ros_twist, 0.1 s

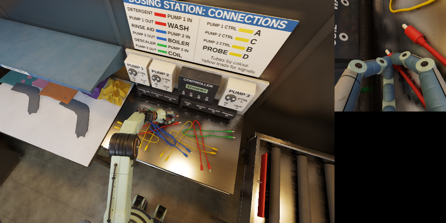R 675 30 922, 54 -65 -54, -35 42 -84, 1, tips 0 -4 144, 10 3 145, -11 2 145. Base. Camera 199 -141 1909, 44 20 -88, 38 -93 -2

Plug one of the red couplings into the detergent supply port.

twist: {linear: {x: 0.000, y: 0.000, z: 0.000}, angular: {x: 0.00, y: 0.00, z: 0.00}}
gripper: {position: 0.028}
thumb: {thumb_x: 0.000, thumb_y: -0.026, thumb_z: 0.004}
index: {index_x: 0.025, index_y: 0.014, index_z: 0.004}
middle: {middle_x: -0.020, middle_y: 0.010, middle_z: 0.004}
cmd_vel: {linear: {x: 0.000, y: 0.000}, angular: {z: 0.00}}
